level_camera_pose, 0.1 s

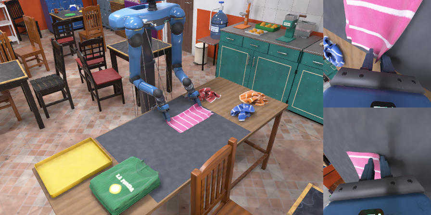R 10 1153 1540, 32 87 -38, -56 50 66, 20. L 276 1151 1738, 45 85 -26, -57 50 65, 24. Base. Camera 1981, -2 56 83, 100 3 0
R503788635532587462444550566020 L569788685545585474443550565024 B500500500

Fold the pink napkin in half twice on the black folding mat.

R503788634532587462444550566020 L569787684545585474443550565024
